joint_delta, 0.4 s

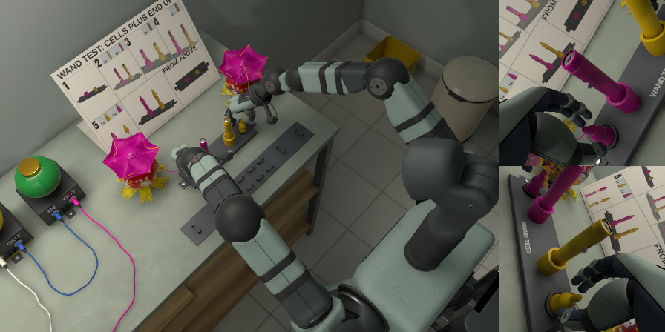R joints 124 7 18 73 -3 -22 -35, 649 -97 872, -1 0 -100, 81 59 0, 31, tips 13 18 105, 20 61 106, 6 61 106, -8 34 55. L joints 129 2 19 81 11 -12 -14, 644 103 873, -1 0 -100, -97 24 1, 31, tips 13 -18 105, 20 -61 106, 5 -61 106, -8 -34 55. Torso joints 620. Base. Camera 53 430 2010, 36 -34 -87, -71 -70 -3

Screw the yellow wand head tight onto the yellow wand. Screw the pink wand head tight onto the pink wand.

R482499497500495518497495t500505500i500495500m500496500r500500500 L481499497498496518499495t500496500i500505500m500504500r500500500 B500500500
